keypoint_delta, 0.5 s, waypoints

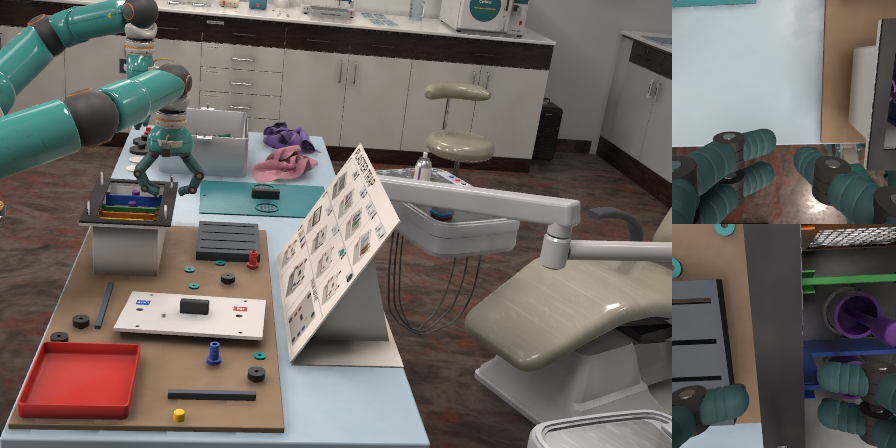R -284 596 1584, 0 100 -1, -99 -1 -12, 37, tips 0 -28 130, 12 26 131, -12 26 131. L -383 493 1753, 0 100 0, 4 0 -100, 11, tips 0 15 146, 12 -13 146, -12 -13 147. Base. Camera 720, 4 37 93, 99 -10 0

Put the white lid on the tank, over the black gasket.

R500477499496500501505501503t500501500i500501500m500501500 L501500499499501500499501500t500500500i500500500m500500500
